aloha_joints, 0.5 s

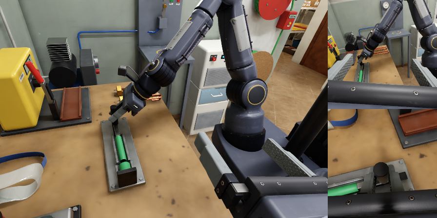R joints 7 18 6 119 -104 22 -85, 534 -272 83, 69 -13 -71, -18 -98 0, 21. L joints 25 13 17 100 56 92 52, 392 119 301, -12 -99 -11, -96 14 -23, 110. Torso joints 505. Camera 567 251 492, -31 -75 -59, -94 33 7
[0.444, 0.236, 0.290, 1.748, 0.981, 1.613, 0.907, 1.00, 0.127, 0.314, 0.112, 2.072, -1.810, 0.391, -1.488, 0.19, 0.505]

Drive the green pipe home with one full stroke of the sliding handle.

[0.445, 0.236, 0.289, 1.748, 0.981, 1.614, 0.907, 1.00, 0.048, 0.352, 0.156, 2.081, -1.794, 0.487, -1.428, 0.10, 0.505]
